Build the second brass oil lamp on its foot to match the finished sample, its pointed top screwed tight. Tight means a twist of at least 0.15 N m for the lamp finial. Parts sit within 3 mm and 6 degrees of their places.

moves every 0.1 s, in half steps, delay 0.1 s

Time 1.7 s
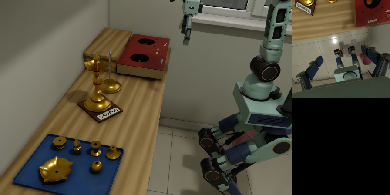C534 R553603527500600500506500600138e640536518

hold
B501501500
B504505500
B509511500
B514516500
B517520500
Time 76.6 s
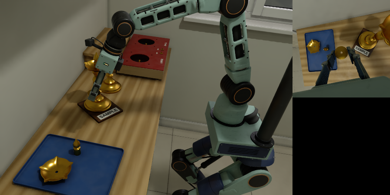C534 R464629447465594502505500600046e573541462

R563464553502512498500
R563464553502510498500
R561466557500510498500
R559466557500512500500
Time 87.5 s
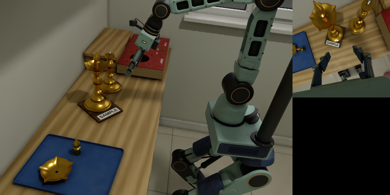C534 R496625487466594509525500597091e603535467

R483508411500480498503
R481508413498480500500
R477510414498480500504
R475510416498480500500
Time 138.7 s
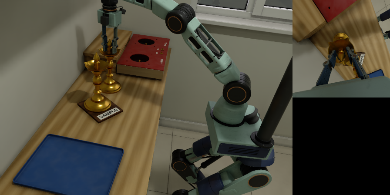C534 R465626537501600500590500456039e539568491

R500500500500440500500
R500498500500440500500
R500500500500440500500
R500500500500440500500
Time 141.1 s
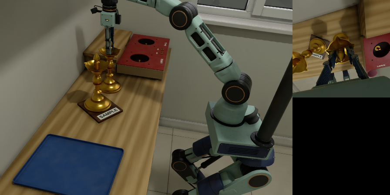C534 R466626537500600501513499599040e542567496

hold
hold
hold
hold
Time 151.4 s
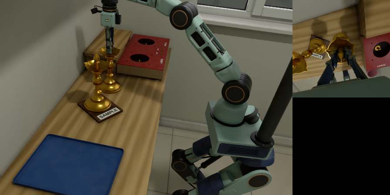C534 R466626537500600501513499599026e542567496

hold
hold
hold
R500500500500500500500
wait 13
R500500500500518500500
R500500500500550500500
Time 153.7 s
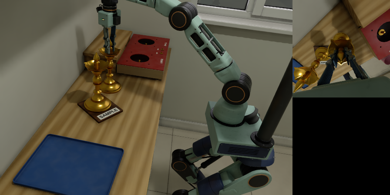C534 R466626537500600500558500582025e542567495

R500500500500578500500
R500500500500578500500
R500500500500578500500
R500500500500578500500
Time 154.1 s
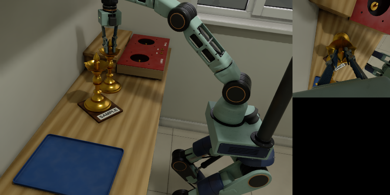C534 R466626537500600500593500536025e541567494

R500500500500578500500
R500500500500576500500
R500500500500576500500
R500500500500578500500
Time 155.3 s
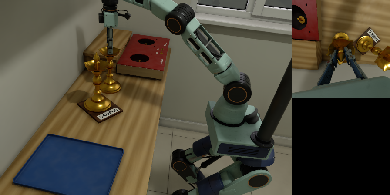C534 R465627537500600500514500401025e538568489

R500500500502528500500
hold
hold
R500500500500500500515
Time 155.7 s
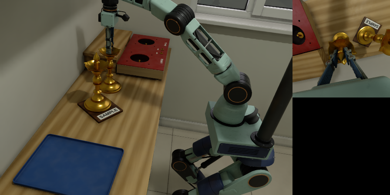C534 R465627537500600500486500401025e537568488

hold
hold
hold
hold
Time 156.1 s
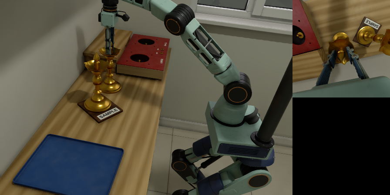C534 R465627537500600500486500401040e537568488

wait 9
R500500500500486500500
R500500500500462500500
R500500500500444500500
R500500500500438500500
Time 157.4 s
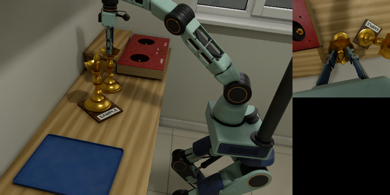C534 R465627537500600500500500400040e538568488

R500500500500440500500
R500500502500440500500
R500500500500440500500
R500498500500440500500
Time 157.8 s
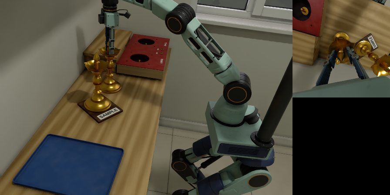C534 R465627537500600500545500411040e538568490

R500498500500440500500
R500500500500440500500
R500500500500440500500
R500500500500440500500
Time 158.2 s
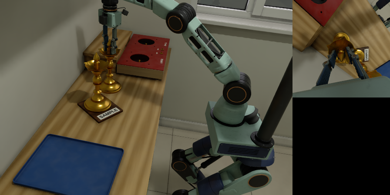C534 R465627537500600500577500436040e539568491

R500500500500440500500
R502500500500440500500
R500500500500438498500
R500500500500440498500
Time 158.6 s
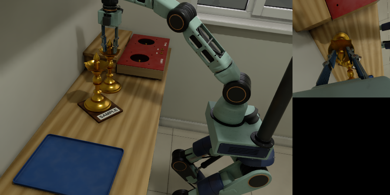C534 R466627537500600500597500477040e540567492

R500502500500440500500
R502500500500440500500
R500500500500440500500
R498500500498440500500
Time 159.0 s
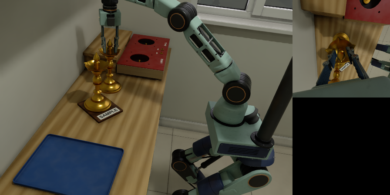C534 R466626537500600500596499529040e541567494

R500500500500440500500
R500500500500440500500
R500500498500440500500
R500500502500440500500
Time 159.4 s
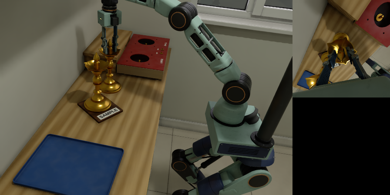C534 R466627537500600500573500569040e541567495

R500500500500440500500
R500500500500440498500
R500500500500440500500
R498500500500452500500
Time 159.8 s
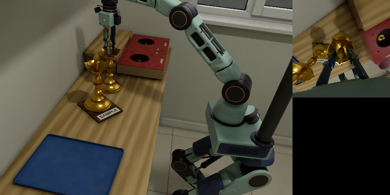C534 R466626537501600500534500594040e542567496

R500500500
R500502500500496500500
hold
hold
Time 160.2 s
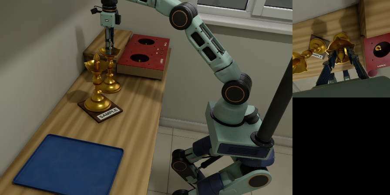C534 R466627537500600500513500599040e542567497

hold
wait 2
R500500500500500500460
hold
hold
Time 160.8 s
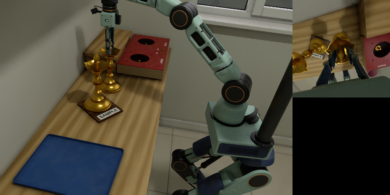C534 R466627537500600500514500599039e542567497

hold
hold
hold
hold
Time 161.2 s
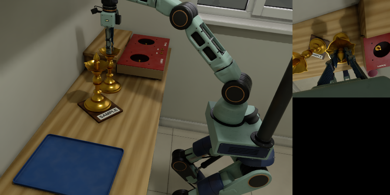C534 R466627537500600500514500599025e542567497

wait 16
R500500500500518500500
R500500500500550500500
R500500500500570500500
R498500500500576500500
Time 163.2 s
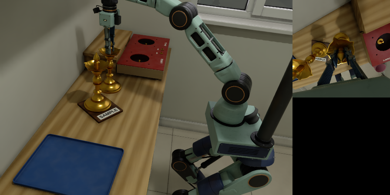C534 R466627537500600500537500593025e542567496

R498500500500578500500
R500500500500578500500
R500500500500580500500
R500500500500578500500
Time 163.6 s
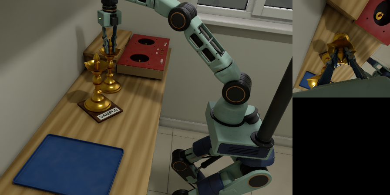C534 R466627537500600500579500562025e541567495

R500500500500578500500
R500500500500578500500
R500500500500578500500
R500500500500578500500
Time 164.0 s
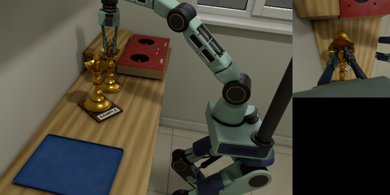C534 R466627537500600500600500499025e540568493

R500500500500578500500
R500500500500578500500
R500500500500578500500
R500500500500576500500
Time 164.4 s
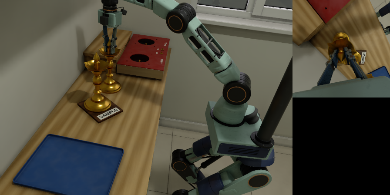C534 R465627537500600500586500449025e539568492

R500500500500576500500
R500500500500578500500
R500500500500578500500
R500500500500578500500
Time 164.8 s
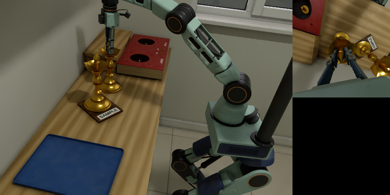C534 R465627537500600500536500407025e538568490

R500500500500578500500
R500500500500560500500
R500500500500530500500
hold
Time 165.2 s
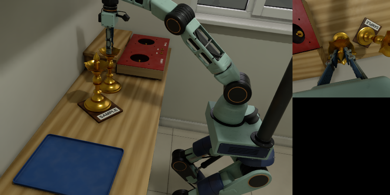C534 R465627537500600500487500401025e538568488

hold
R500500500500500500515
R500500500500500500514
hold
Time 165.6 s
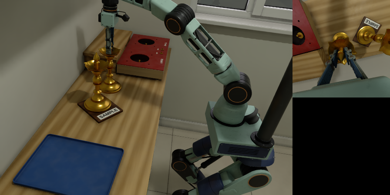C534 R465627537500600500486500401029e538568488

hold
hold
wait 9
R500500500500486500500
R500500500500462500500
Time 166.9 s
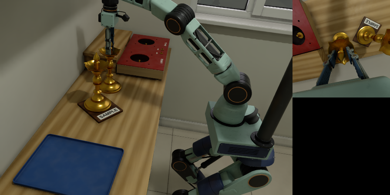C534 R465627537500600500487500401040e538568488

R500500500500446500500
R500500500500440500500
R500500502500440500500
R500500500500440500500
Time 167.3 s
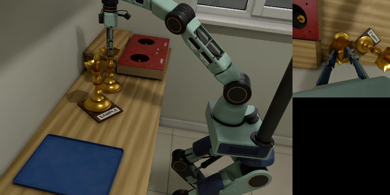C534 R465627537500600500528500404040e538568489

R500500500500440500500
R500498500500440500500
R500498500500440500500
R500500500500440500500
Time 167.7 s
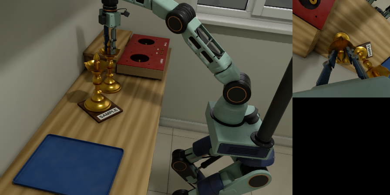C534 R465627537500600500568500427040e539568491

R500500500500440500500
R500500502500438500500
R500500500500438500500
R500500500500440498500
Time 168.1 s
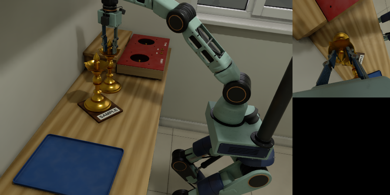C534 R465627537500600500592500460040e539568492

R500500498500442498500
R500502500500440500500
R502500500500438500500
R502498500500440500500
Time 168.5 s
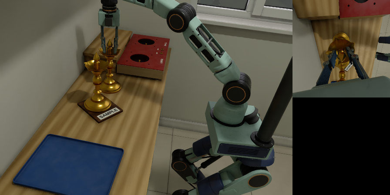C534 R466627537501600500599499511040e540568493

R500500500498440500500
R500500500500440500500
R500502500500442500500
R500500500500440500500
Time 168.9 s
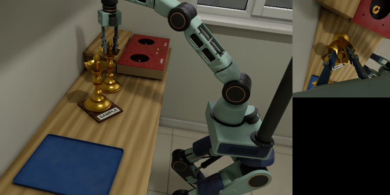C534 R466627537501600500584499555040e541567494

R500500502500440500500
R498500500500440500500
R500500500500440498500
R500500500500440498500
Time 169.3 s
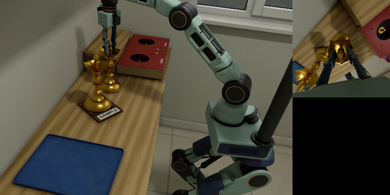C534 R466627537500600501556499583040e542567496

R500500500500440500500
R500500498500454500500
R500500498500478500500
hold
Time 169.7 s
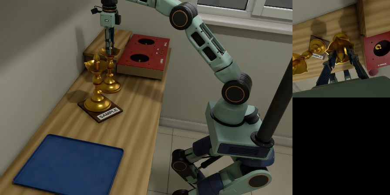C534 R466627537501600501515499599040e542567497

hold
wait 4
R500500502500500500461
hold
hold
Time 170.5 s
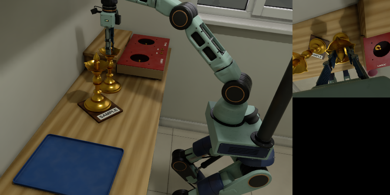C534 R466627537501600501514499599040e542567497

hold
hold
hold
R500500500
